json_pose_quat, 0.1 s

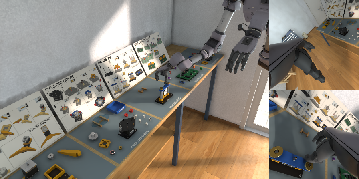R 437 -450 119, 1 0 -100, 16 -99 0, 55, tips 24 14 125, 24 84 125, 5 84 125, -11 40 66, -27 38 60. L 511 96 454, 0 0 -100, -100 0 0, 96, tips 15 12 123, 26 -105 124, 5 -106 125, -16 -106 122, -40 -102 103. Base. Camera 1461 536 911, -52 -67 -52, -78 63 -3
{"right": {"position": [0.437, -0.450, 0.119], "rotation": [0.002, -0.997, -0.082, -0.005], "gripper": 0.055, "thumb": [0.024, 0.014, 0.125], "index": [0.024, 0.084, 0.125], "middle": [0.005, 0.084, 0.125], "ring": [-0.011, 0.040, 0.066], "little": [-0.027, 0.038, 0.060]}, "left": {"position": [0.511, 0.096, 0.454], "rotation": [0.002, -0.708, 0.706, 0.001], "gripper": 0.096, "thumb": [0.015, 0.012, 0.123], "index": [0.026, -0.105, 0.124], "middle": [0.005, -0.106, 0.125], "ring": [-0.016, -0.106, 0.122], "little": [-0.040, -0.102, 0.103]}, "base": [0.000, 0.000, 0.000]}

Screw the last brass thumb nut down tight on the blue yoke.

{"right": {"position": [0.431, -0.452, 0.117], "rotation": [0.001, -0.996, -0.085, 0.000], "gripper": 0.056, "thumb": [0.013, 0.013, 0.124], "little": [-0.027, 0.038, 0.059]}, "left": {"position": [0.510, 0.096, 0.453], "rotation": [0.002, -0.708, 0.706, 0.002]}}
